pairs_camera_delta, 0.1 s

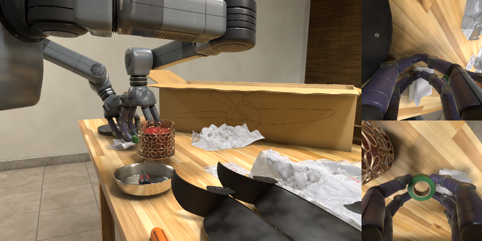R -142 56 1042, 0 99 17, -90 -7 44, 35, tips 23 -27 175, 22 27 175, -22 31 175, -22 -32 175. L -186 60 1158, 53 84 -12, 68 -51 -53, 0, tips 22 6 176, 22 -7 176, -22 -8 175, -22 5 175. Camera 296, 0 -98 -18

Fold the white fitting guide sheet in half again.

R: position x=+0 y=-1 z=+1 rotation rx=+0.0 ry=-2.5 rz=-0.4 grip=-16 thumb thumb_x=-1 thumb_y=+14 thumb_z=-5 index index_x=+0 index_y=-20 index_z=-7 middle middle_x=+0 middle_y=-22 middle_z=-6 ring ring_x=+0 ring_y=+22 ring_z=-6 | L: position x=+0 y=+0 z=+0 grip=+1 thumb thumb_x=+0 thumb_y=-14 thumb_z=-7 index index_x=+0 index_y=+22 index_z=-11 middle middle_x=+0 middle_y=+19 middle_z=-9 ring ring_x=+0 ring_y=-20 ring_z=-11
